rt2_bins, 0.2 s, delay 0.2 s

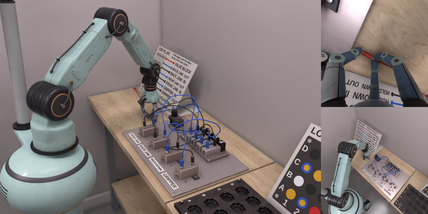R 513 169 13, 1 5 -100, 12 99 5, 27, tips 0 -41 149, 9 6 147, -10 6 147. Camera -279 -1015 755, 53 73 -44, 81 -59 -2

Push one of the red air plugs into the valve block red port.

0 128 128 128 128 128 128 206 128 126 127 128 128 128 128 128 128
